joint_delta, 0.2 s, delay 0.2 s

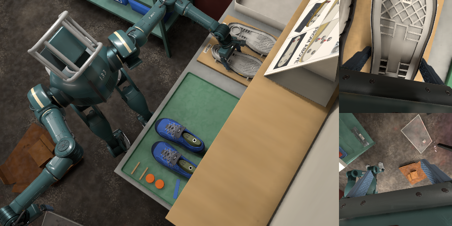R joints 108 -7 88 83 72 96 103, 429 -497 236, 0 0 -100, 0 -100 0, 110. L joints 96 112 -107 94 -93 57 1, 296 659 40, 35 12 -93, 33 -94 0, 106. Torso joints 354. Base. Camera 864 58 1515, -34 10 -93, 58 80 -12

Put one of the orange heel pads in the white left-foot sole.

L526514602537490628519500 B500500500
